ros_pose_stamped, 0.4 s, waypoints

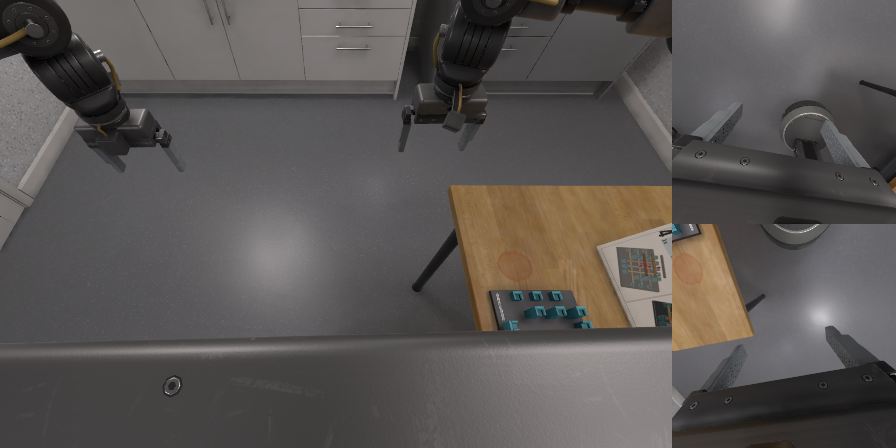R 539 -201 245, 0 0 -100, 0 100 0, 110. L 521 361 220, 0 0 -100, 0 -100 0, 110. Base. Head -1 61. Camera 116 0 697, 48 -1 -88, -2 -100 0
right_pose: {position: {x: 0.5388, y: -0.2007, z: 0.2454}, orientation: {x: 0.000, y: 1.000, z: 0.000, w: 0.001}}
right_gripper: {position: 0.1100}
left_pose: {position: {x: 0.5207, y: 0.3612, z: 0.2195}, orientation: {x: 1.000, y: 0.000, z: 0.000, w: 0.001}}
left_gripper: {position: 0.1100}
base: {forward: 0.0000, left: 0.0000, turn_left: 0.000}
head: {pan: -0.024, tilt: 1.069}

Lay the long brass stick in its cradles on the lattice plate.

right_pose: {position: {x: 0.5384, y: -0.2020, z: 0.2453}, orientation: {x: 0.000, y: 1.000, z: 0.001, w: 0.001}}
left_pose: {position: {x: 0.5209, y: 0.3595, z: 0.2201}, orientation: {x: 1.000, y: 0.000, z: 0.000, w: 0.000}}
base: {forward: -0.0012, left: 0.0001, turn_left: -0.150}
